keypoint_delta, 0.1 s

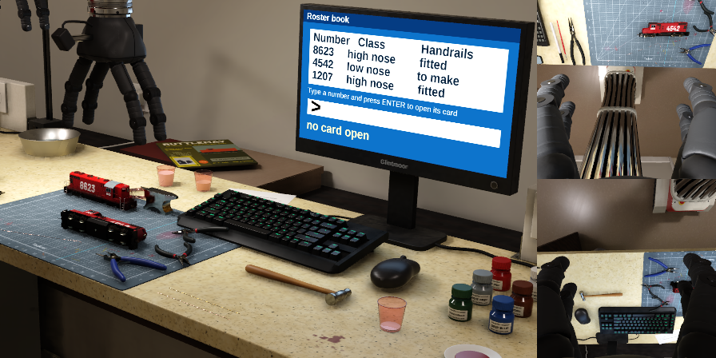R -208 259 1206, 0 100 0, -77 0 63, 126, tips 18 -74 147, 18 74 147, -18 74 147, -18 -74 147. L -447 155 1576, 0 100 0, 77 0 -63, 126, tips 18 74 147, 18 -74 147, -18 -74 147, -18 74 147. Camera 543, 1 26 96, 100 -2 0

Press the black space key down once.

R500518500 L501518501
